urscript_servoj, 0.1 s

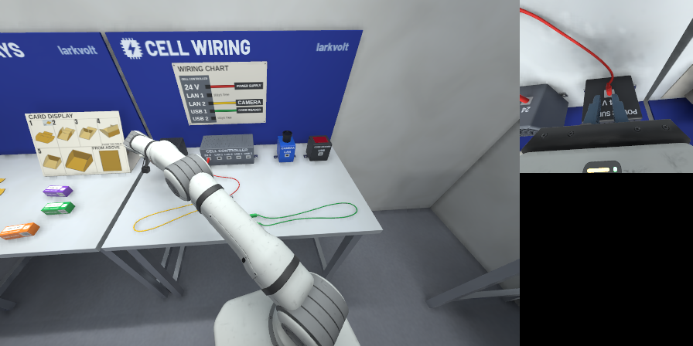R joints -32 65 40 -32 53 61, 819 362 86, 57 -15 -81, 24 97 0, 20. Torso joints 417. Base. Head -16 43. Camera 4 127 654, 70 -21 -68, -28 -96 0
servoj([-0.5579, 1.1261, 0.7028, -0.5617, 0.9273, 1.0576])
rq_move(209)
set_torso([0.417])
set_base([0.000, 0.000, 0.0000])
set_head([-0.2872, 0.7465])

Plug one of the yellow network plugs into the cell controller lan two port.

servoj([-0.5737, 0.9744, 0.9824, -0.6766, 0.9205, 1.3322])
rq_move(200)
set_base([0.000, 0.000, 0.0002])
set_head([-0.2855, 0.7464])
